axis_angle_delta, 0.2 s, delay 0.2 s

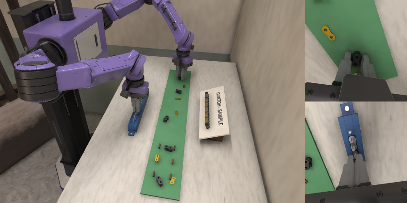R 397 -152 57, 0 0 -100, -100 -10 0, 4. L 521 195 26, 0 0 -100, -86 51 0, 22. Base. Camera 656 -802 643, -22 75 -62, 96 28 0

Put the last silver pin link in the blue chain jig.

right position: 0.0 0.0 -0.4; rotation: 0.29 -0.96 0.02 0.4; gripper: 0.0
left position: 0.0 0.0 -0.3; rotation: -0.64 -0.52 0.57 0.1
